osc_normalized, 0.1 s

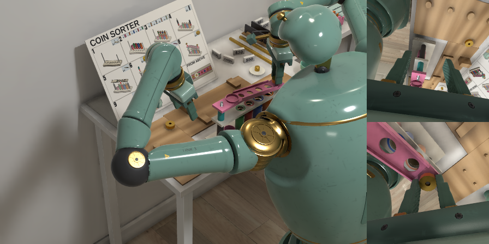R 372 -111 151, -2 0 -100, 87 -50 -2, 27. L 373 250 211, 1 -34 -94, 100 0 0, 55. Base. Camera -605 1068 1241, 59 -49 -64, -64 -77 0

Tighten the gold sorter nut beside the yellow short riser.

[0.000, 0.000, 0.000, -0.005, -0.005, -0.212, 0.55, 0.000, 0.000, 0.000, 0.000, 0.000, 0.000, 0.00, 0.000, 0.000, 0.000]
